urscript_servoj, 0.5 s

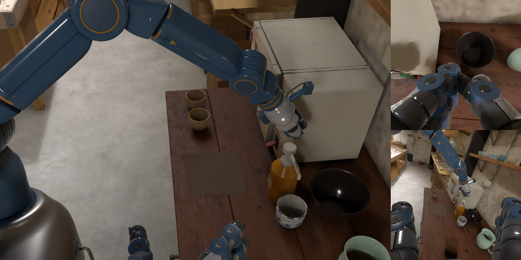R joints 30 8 7 127 71 75 -65, 400 -142 431, 34 94 -7, 92 -31 25, 115, tips 0 -72 116, 15 70 117, -15 70 117. L joints 1 44 -5 80 139 -22 -60, 689 249 250, 59 6 -80, 11 -99 0, 0, tips 0 6 115, 18 -3 117, -17 -4 118. Torso joints 255. Camera 383 -448 914, 8 73 -68, 99 -10 0
servoj([0.5308, 0.1390, 0.1140, 2.2195, 1.2449, 1.3093, -1.1363]) # right
rq_move(0) # right
set_thumb([0.000, -0.072, 0.116]) # right
set_index([0.015, 0.070, 0.117]) # right
set_middle([-0.015, 0.070, 0.117]) # right
servoj([0.0145, 0.7668, -0.0888, 1.3963, 2.4296, -0.3801, -1.0452]) # left
rq_move(255) # left
set_thumb([0.000, 0.006, 0.115]) # left
set_index([0.018, -0.003, 0.117]) # left
set_middle([-0.017, -0.004, 0.118]) # left
set_torso([0.255])

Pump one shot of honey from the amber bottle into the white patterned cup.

servoj([0.5314, 0.1381, 0.1135, 2.2211, 1.2448, 1.3097, -1.1376]) # right
servoj([-0.0029, 0.7139, -0.0962, 1.4540, 2.4187, -0.3813, -1.0265]) # left
set_thumb([0.000, 0.008, 0.116]) # left
set_index([0.015, -0.006, 0.119]) # left
set_middle([-0.015, -0.006, 0.119]) # left
